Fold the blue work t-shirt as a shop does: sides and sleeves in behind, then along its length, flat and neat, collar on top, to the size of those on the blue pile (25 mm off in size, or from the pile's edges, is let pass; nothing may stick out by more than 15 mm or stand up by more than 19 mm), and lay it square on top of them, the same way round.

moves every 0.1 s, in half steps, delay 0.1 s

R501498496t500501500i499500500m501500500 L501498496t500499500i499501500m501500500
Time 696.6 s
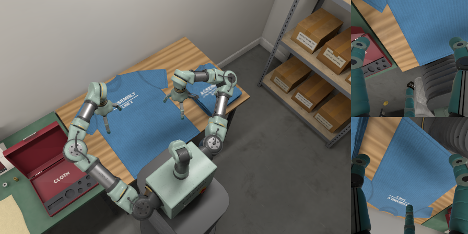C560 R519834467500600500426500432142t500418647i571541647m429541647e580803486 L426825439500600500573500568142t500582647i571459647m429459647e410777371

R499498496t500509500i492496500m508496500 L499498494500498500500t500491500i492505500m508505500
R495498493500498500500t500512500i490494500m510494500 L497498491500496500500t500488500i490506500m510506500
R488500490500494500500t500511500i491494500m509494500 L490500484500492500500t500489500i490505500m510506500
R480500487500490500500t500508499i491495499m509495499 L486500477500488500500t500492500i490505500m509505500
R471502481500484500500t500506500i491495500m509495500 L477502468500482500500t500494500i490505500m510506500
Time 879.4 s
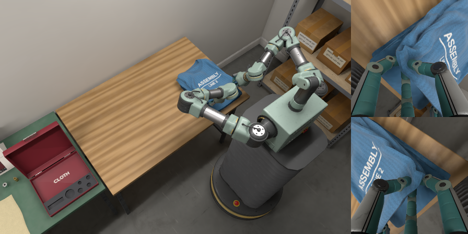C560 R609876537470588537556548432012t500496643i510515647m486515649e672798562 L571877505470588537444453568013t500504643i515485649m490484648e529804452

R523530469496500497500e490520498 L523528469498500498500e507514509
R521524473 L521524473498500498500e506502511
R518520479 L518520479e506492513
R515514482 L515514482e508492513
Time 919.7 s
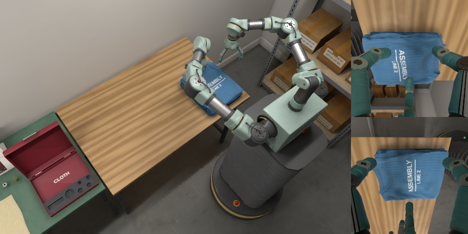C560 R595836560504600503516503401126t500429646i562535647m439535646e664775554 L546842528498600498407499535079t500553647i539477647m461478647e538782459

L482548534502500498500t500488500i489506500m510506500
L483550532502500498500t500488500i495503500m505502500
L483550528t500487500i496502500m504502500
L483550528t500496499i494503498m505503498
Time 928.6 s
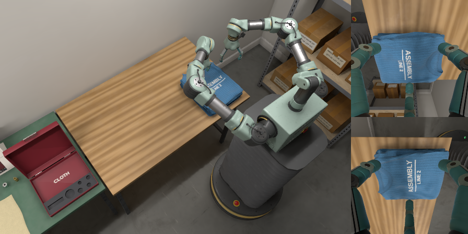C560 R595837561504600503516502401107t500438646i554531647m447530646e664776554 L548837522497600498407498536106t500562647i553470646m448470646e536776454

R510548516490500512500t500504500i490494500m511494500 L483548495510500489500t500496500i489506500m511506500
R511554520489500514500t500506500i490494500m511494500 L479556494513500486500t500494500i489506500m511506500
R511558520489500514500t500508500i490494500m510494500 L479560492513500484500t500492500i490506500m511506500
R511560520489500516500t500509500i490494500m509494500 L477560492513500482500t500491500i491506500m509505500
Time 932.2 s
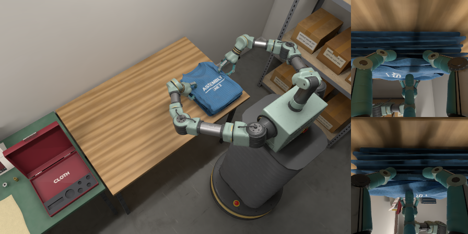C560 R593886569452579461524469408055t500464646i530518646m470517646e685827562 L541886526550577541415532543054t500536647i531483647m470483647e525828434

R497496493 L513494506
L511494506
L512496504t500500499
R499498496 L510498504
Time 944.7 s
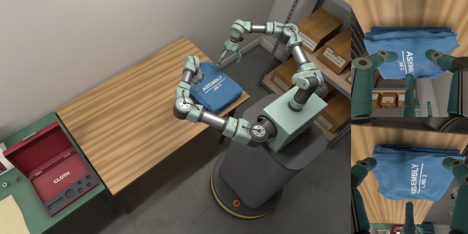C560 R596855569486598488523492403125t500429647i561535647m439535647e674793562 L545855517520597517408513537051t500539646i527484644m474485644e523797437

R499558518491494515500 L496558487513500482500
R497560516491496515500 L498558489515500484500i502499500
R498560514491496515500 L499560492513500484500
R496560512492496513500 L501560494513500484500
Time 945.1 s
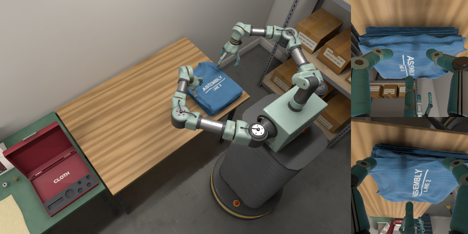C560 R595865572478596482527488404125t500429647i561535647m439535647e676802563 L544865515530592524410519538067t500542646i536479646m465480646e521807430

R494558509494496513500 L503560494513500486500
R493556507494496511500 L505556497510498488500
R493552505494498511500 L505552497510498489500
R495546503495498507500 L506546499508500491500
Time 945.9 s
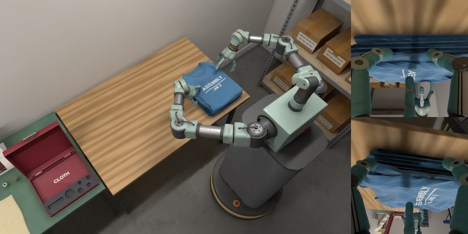C560 R592882575469591474532485406125t500429647i561535647m439535647e676817562 L545883515542584534413527540067t500542646i536479646m464479646e521822424

R498510498500500502500 L504508499502500498500
L504504499
hold
hold
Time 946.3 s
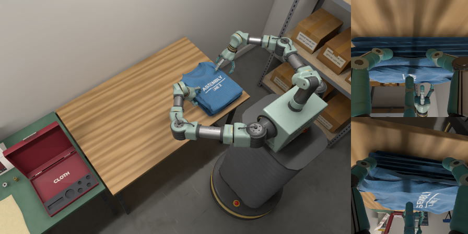C560 R592885575468591474532484407125t500429647i561535647m439535647e675819562 L545885515543583535413528541067t500542646i536479646m464479646e521825424

hold
hold
hold
L502496500
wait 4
R501498496 L504498501
R497498493 L508498503
R493498491 L511498506
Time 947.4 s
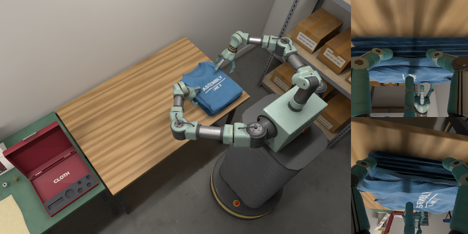C560 R592885575467591474532484407125t500429647i561535647m439535647e675819562 L545885515543583535413528541067t500542646i536479646m464479646e521825424

R490498488 L513498506
R488498488 L515498509
R488498486 L515498509e503496517
R488498488 L515498509
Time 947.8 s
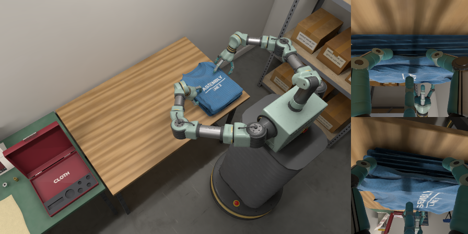C560 R590885573467591474532484407125t500429647i561535647m439535647e674819562 L547885516543583535413528541067t500542646i536479646m464479646e522825425

R490498488 L515496509
R492498488 L515498507
R493498491 L511496506
L508498503
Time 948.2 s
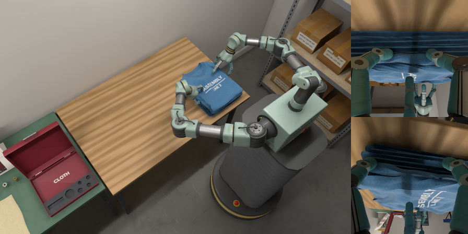C560 R588886571467591474532484407126t500429647i561535647m439535647e672819561 L549885518543583535413528541067t500542646i536479646m464479646e522824427

R499496494
Rt500501500
L502498498
R501498496t500502500
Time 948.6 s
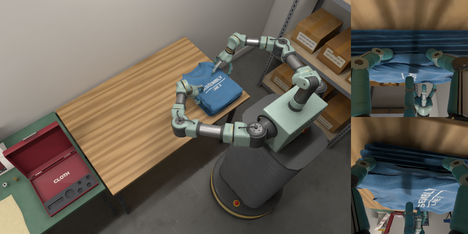C560 R587885571467591474532485406126t500428646i561535647m439535647e672819561 L550885519543583535413528541067t500542646i536479646m464479646e522824428

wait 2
Rt500502501
Lt500504500i504498500m496497500
R504498499 L501496496t500513500i511493500m488493500
R506498501 L497496495t500520500i518490500m482490500
R511496506 L491494490t500524500i521487500m478488500
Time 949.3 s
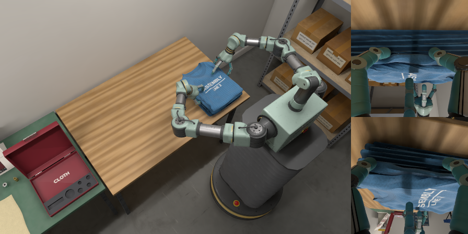C560 R587885571467591474532485406125t500429647i561535647m439535647e672819561 L550885518543583535413528541083t500550647i543475647m457475646e522824428

R517494509 L488494488t500517500
R520490512 L485490483
R522486512t500499500 L487486484m497498500
R521478510500500498500 L488478486500500502500
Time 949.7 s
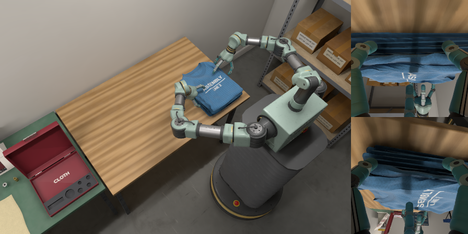C560 R589885573467591474532484407124t500431647i561535647m439535647e673819561 L547885516543583535413528541124t500571647i560465647m439465646e522824426

R517468505503502496500 L489468490497500504500i501500500
R514454500503502494500 L493456495494500509500
R515444496506502491500 L494446497492500511500
R515438492508502489500 L496438499489500514500
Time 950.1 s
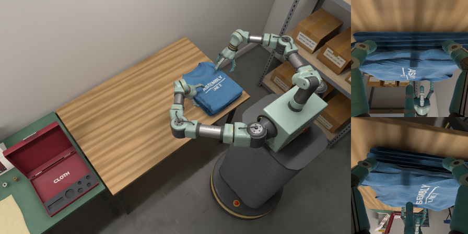C560 R592880574469592475531485406125t500430647i561535647m439535647e676816562 L545880515541585534412526540126t500571647i561464647m438465647e521821425

R514434490508504489500 L498436500487500514500
R512436488508504489500 L502436500487500514500
R510440488508504487500 L502440502487500514500
R509442485508504487500 L504442503487500514500
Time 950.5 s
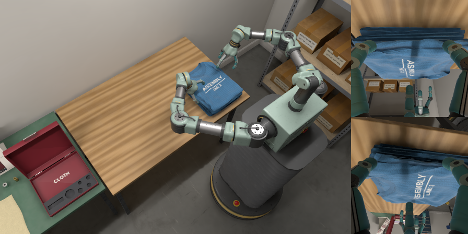C560 R594870573474595480528487405125t500430647i561535647m439535647e677808563 L544870515534590528410522539126t500571647i561464647m438465647e520813427

R507444483508504487500 L503444505487500516500
R507444483508504487500 L505442505487500516500
R505444483508504487500 L507444505487500516500
R505444481508504487500 L507442507487500516500
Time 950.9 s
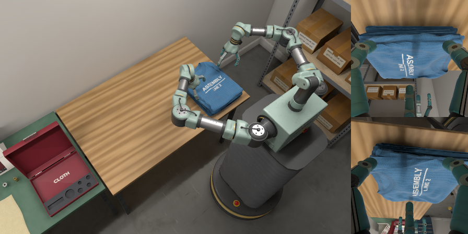C560 R595861571481597485525490404125t500430647i561535647m439535647e676800563 L544861516526594522409517537126t500571647i561464647m438465647e521804432

R505444481508504487500 L509444508487500516500
R504444478508504487500 L509444510487500518500
R502444478511504486500 L511444510485500518500
R502444476511504486500 L512444512485500520500
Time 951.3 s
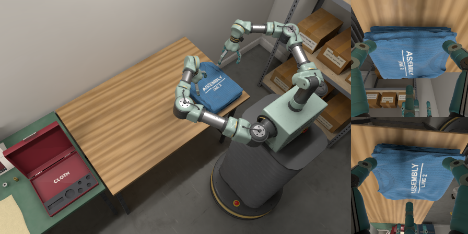C560 R596852568488599490522493403125t500430647i561535647m439535647e673792562 L545852517517597515407511536126t500571647i561464647m438465647e524795438

R500444474511506486500 L514444513485500520500
R500446474511506486500 L514446514485500520500
R500450474511506486500 L516450515487500518500
R498456475510504488500 L514454513487500516500
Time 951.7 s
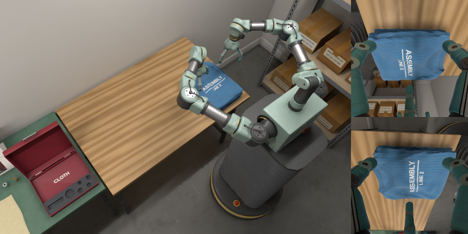C560 R596844564496600497519497402125t500430647i561535647m439535647e670784559 L547844519507600506407504535126t500571647i562464647m438465647e529785446

R498462477510504489500 L514460511489500514500
R499468482508502491500 L511466508490500512500
R499474484505502493500 L511474508492500511500
R500480488503502494500 L507482505495500507500
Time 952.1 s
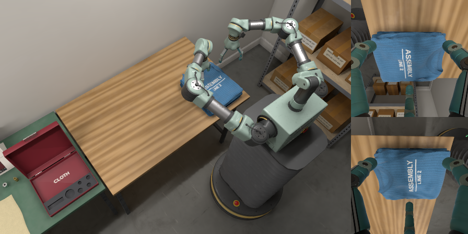C560 R596838561502600502517502401125t500430647i561535647m439535647e666777556 L548837521499600499406499535126t500571647i562464647m438465647e534778452

R500488490503502496500 L506488503
R501492494 L504492501498502502500
hold
hold
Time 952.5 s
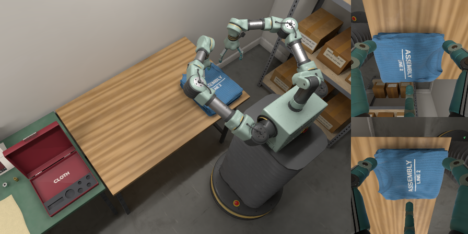C560 R595836560504600503516503401125t500430647i561535647m439535647e664775554 L549836522496600497407498536126t500571647i562464647m438465647e537776454

hold
R502500500
R504504503498498502500
R505510507495496505500
R507516509492496509500
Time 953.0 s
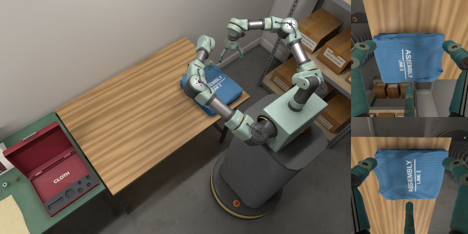C560 R595836560504600503516502401125t500430647i561535647m439535647e664775554 L549836522496600497407498536126t500571647i561464647m438465647e537775455

R508524515492494513500
R509534518489492514500
R509544522487490518500
R508550524485490520500
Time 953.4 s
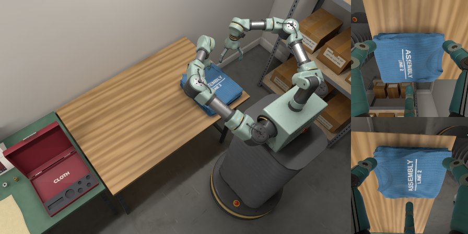C560 R596841563497600498520498402125t500430647i561535647m439535647e668780557 L549836522496600497407498536126t500571647i562464647m438465647e537775455

R508556526484490524500
R508560528484488524500
R506562527486488524500
R506564525486490522500
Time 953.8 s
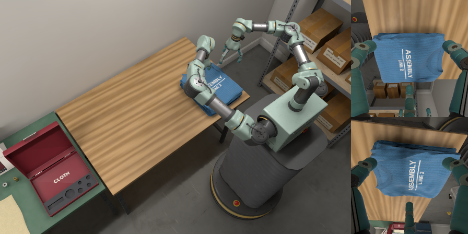C560 R597850567485598488527492404125t500430647i561535647m439535647e675790561 L549836522496600497407498536126t500571647i561464647m438465647e537775455

R503564521486490522500
R503566519486492522500
R499564516488492522500
R500564514490492521500
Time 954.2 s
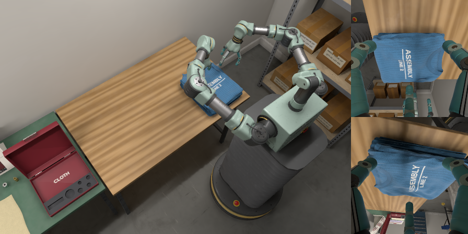C560 R597861571474594478534488407125t500430647i561535647m439535647e679801564 L549836522496600497407498536126t500571647i562464647m438465647e537775455

R496564512491492519500
R496566510491492519500
R493564507491494517500
R493562505493494515500
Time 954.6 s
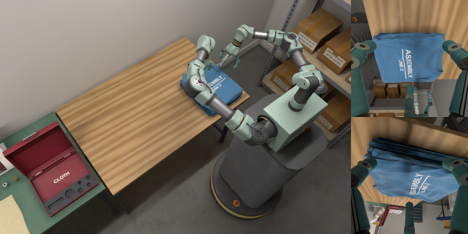C560 R596873573465589471539486409125t500430647i561535647m439535647e682811564 L549836522496600497407498536126t500571647i562464647m438465647e537775455

R493554503494496513500
R494548501496496512500
R496536499496498510500
R496528499497498506500
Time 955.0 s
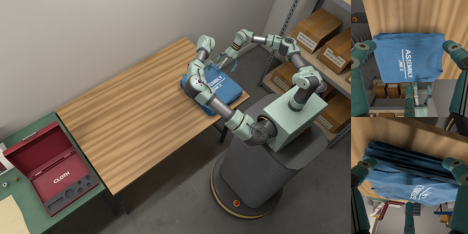C560 R594882574460585467543486411125t500430647i561535647m439535647e681820563 L549836522496600497407498536126t500571647i561464647m438465647e537775455

R498520498497498504500
R496512497
R497506495
R497500493
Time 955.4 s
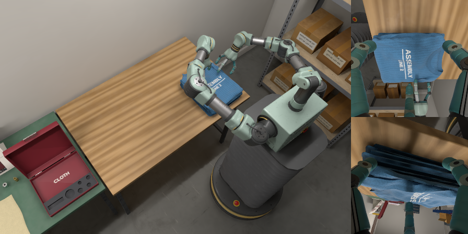C560 R594886574458584465544485411125t500430647i561535647m439535647e680823562 L549836522496600497407498536126t500571647i561464647m438465647e537775455

R495498491
R492496488
R488496488
R486496486
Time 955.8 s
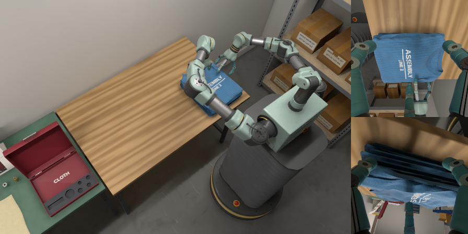C560 R592886573458584465544486411125t500430647i561535647m439535647e680823562 L549836522496600497407498536126t500571647i561464647m438465647e537775455

R486496486
R486496486
R486496486
R488496486
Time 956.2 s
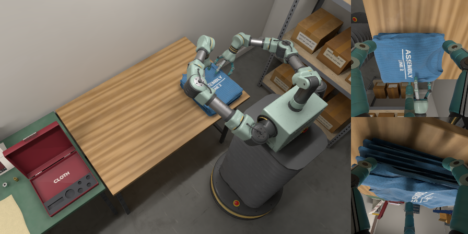C560 R590886572458584466544486411125t500429647i561535647m439535647e678824562 L549836522496600497407498536126t500571647i562464647m438465647e537775455

R490498486
R492498488t500501500
hold
Rt500502500
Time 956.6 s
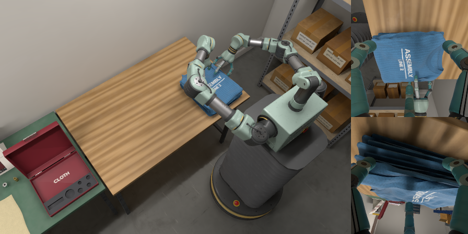C560 R588886570458584466544486411126t500428647i561535647m439535647e677824562 L549836522496600497407498536126t500571647i562464647m438465647e537775455

hold
Rt500503500
hold
Rt500503500
hold
R503498496t500503501
R504496499
R508492501
R513486506
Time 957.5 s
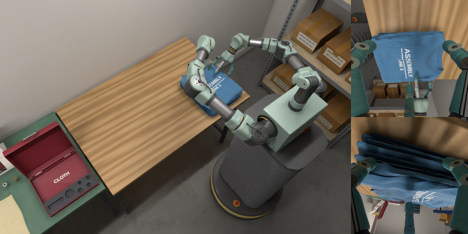C560 R588886570458584466544486411125t500430646i561535647m439535647e677824561 L549836522496600497407498536126t500571647i562464647m438465647e537775455

R519480509
R520472512t500499500
R521464510502500498500t500498500
R519452507503502494500
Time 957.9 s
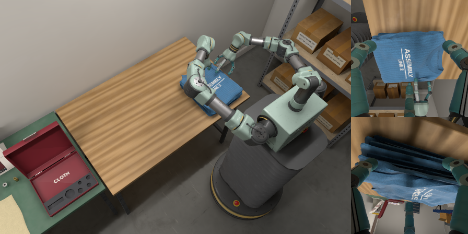C560 R591883572458584466544486411124t500431647i561535647m439535647e679822562 L549836522496600497407498536126t500571647i562464647m438465647e537775455

R520444501506504489500
R519438495509508483500
R518434491512508480500
R514432488512510478500
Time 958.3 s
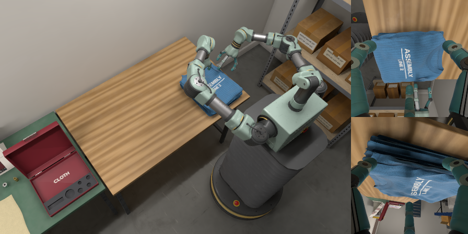C560 R594874573463588470541486410125t500430647i561535647m439535647e681816564 L549836522496600497407498536126t500571647i562464647m438465647e537775455

R511434486512508480500
R509436483512508480500
R507438481512508480500
R505436481512510480500
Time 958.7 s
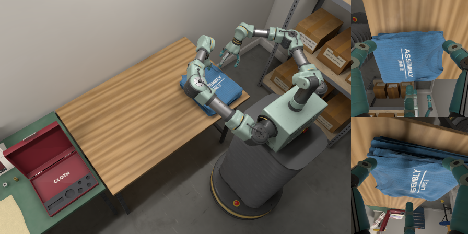C560 R596864571472593478535488407125t500430647i561535647m439535647e681806564 L549836522496600497407498536126t500571647i561464647m438465647e537775455

R504436478512510480500
R502436478513510480500
R500438476513508480500
R498438473513510480500
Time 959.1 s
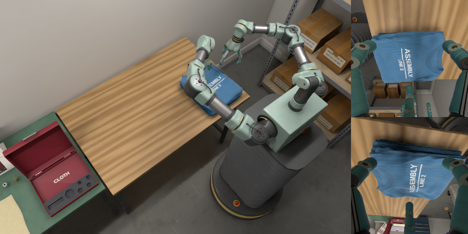C560 R597854569482597486528491404125t500430647i561535647m439535647e678796563 L549836522496600497407498536126t500571647i562464647m438465647e537775455

R497438471514510478500
R497438471516510478500
R495442471515510480500
R494448473513508482500
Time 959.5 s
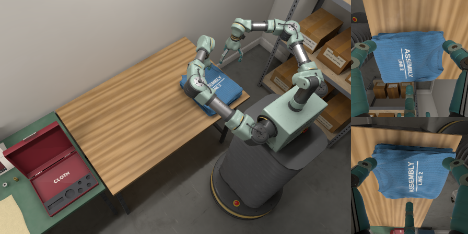C560 R597844565493600495522496402125t500430647i561535647m439535647e672786560 L549836522496600497407498536126t500571647i562464647m438465647e537775455

R494456475511508484500
R493462479510506488500
R495472483508504491500
R498480488505504493500
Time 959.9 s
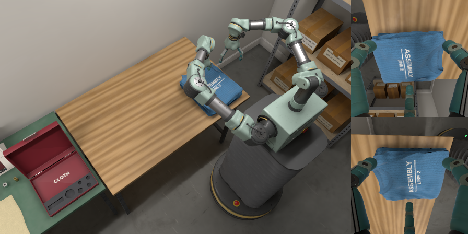C560 R596838561501600501517501402125t500430647i561535647m439535647e666778556 L549836522496600497407498536126t500571647i561464647m438465647e537775455

R499488492
hold
R501496496502500500500
hold
